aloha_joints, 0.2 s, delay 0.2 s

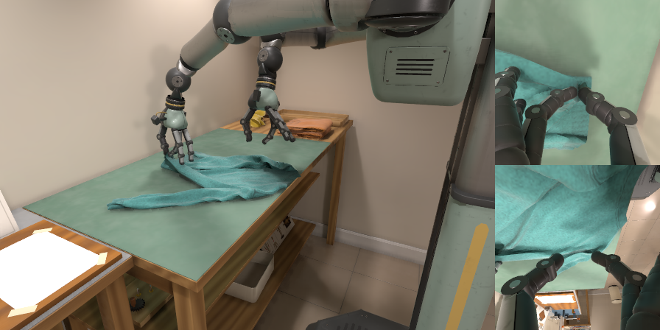R joints 82 32 -88 116 -71 -5 -8, 439 -13 952, 0 34 -94, -100 0 0, 35, tips 0 -27 145, 23 103 129, 0 26 146, -23 102 129. L joints 90 -12 -135 31 -61 24 -37, 730 65 889, 20 12 -97, 98 -2 20, 0, tips 0 10 146, 23 -78 146, 0 -7 147, -23 -78 145. Torso joints 771. Base. Camera 36 769 1207, 46 -81 -36, -87 -49 -1
[1.574, -0.201, -2.357, 0.546, -1.059, 0.418, -0.652, 0.00, 0.000, 0.010, 0.146, 0.023, -0.078, 0.146, 0.000, -0.007, 0.147, -0.023, -0.078, 0.145, 1.438, 0.566, -1.539, 2.029, -1.235, -0.080, -0.140, 0.28, 0.000, -0.027, 0.145, 0.023, 0.103, 0.129, 0.000, 0.026, 0.146, -0.023, 0.102, 0.129, 0.771, 0.000, 0.000, 0.000]

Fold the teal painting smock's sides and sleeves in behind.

[1.509, -0.336, -2.518, 0.400, -1.048, 0.501, -0.627, 0.00, 0.000, -0.020, 0.126, 0.023, -0.077, 0.146, 0.000, 0.038, 0.113, -0.023, -0.078, 0.145, 1.438, 0.565, -1.539, 2.029, -1.235, -0.080, -0.140, 0.28, 0.000, -0.027, 0.144, 0.023, 0.103, 0.129, 0.000, 0.025, 0.147, -0.023, 0.103, 0.130, 0.771, 0.000, 0.000, 0.000]
